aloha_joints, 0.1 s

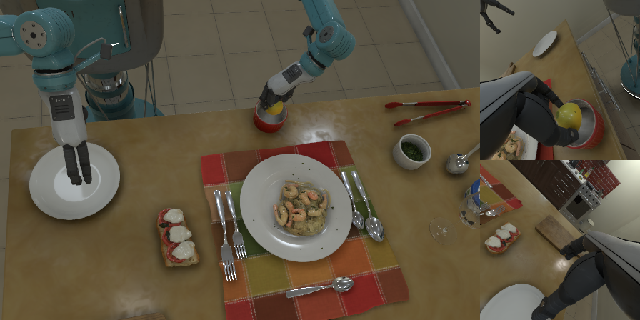R joints 105 11 -76 86 -119 95 -110, 555 -4 227, 0 0 -100, 100 0 0, 96, tips 15 -12 123, 21 106 124, 4 106 125. L joints 6 80 8 95 114 -84 -68, 388 445 82, 0 0 -100, -31 95 0, 29, tips 15 -15 124, 15 -74 125, 6 -44 66. Torso joints 307. Camera 960 115 922, -44 21 -87, 20 97 14
[0.109, 1.388, 0.140, 1.658, 1.997, -1.463, -1.184, 0.30, 0.015, -0.015, 0.124, 0.015, -0.074, 0.125, 0.006, -0.044, 0.066, 1.834, 0.200, -1.330, 1.509, -2.078, 1.656, -1.915, 1.00, 0.015, -0.012, 0.123, 0.021, 0.106, 0.124, 0.004, 0.106, 0.125, 0.307]

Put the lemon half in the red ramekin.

[0.085, 1.355, 0.130, 1.666, 1.964, -1.431, -1.199, 0.15, 0.015, -0.022, 0.124, 0.015, -0.067, 0.124, 0.006, -0.045, 0.066, 1.834, 0.200, -1.330, 1.510, -2.078, 1.656, -1.915, 1.00, 0.015, -0.012, 0.123, 0.021, 0.106, 0.124, 0.004, 0.106, 0.125, 0.307]
